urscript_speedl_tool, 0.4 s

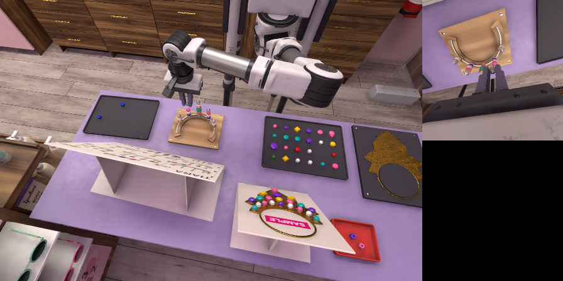R -93 598 494, 0 100 0, -98 0 21, 13. Base. Camera 714, -1 87 49, 100 1 0

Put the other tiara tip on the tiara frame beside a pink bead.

speedl(in_tool([-0.012, 0.006, 0.011, 0.00, 0.01, -0.73]), a=5)
rq_move(255)
set_base([0.000, 0.000, 0.000])
